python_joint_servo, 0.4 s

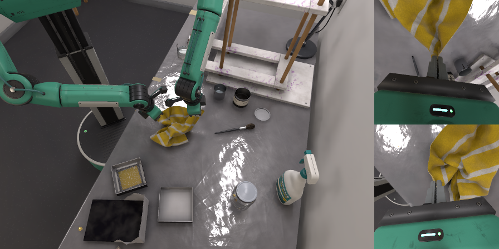R joints 47 -10 -88 59 -121 64 -39, 452 237 66, -11 27 -96, 95 32 -2, 2. L joints 78 46 -124 88 73 -64 -64, 529 404 107, -10 29 -95, -89 41 22, 2. Torso joints 931. Camera 1034 119 948, -47 21 -86, 43 90 -1
right.servo_j([0.816, -0.175, -1.541, 1.035, -2.107, 1.117, -0.674])
right.gripper.move(0.002)
left.servo_j([1.367, 0.808, -2.168, 1.537, 1.272, -1.121, -1.113])
left.gripper.move(0.002)
torso.move(0.931)

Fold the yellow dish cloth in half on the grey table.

right.servo_j([0.798, -0.104, -1.461, 1.238, -2.107, 1.198, -0.287])
left.servo_j([1.428, 0.859, -2.153, 1.586, 1.323, -1.177, -1.250])
left.gripper.move(0.000)
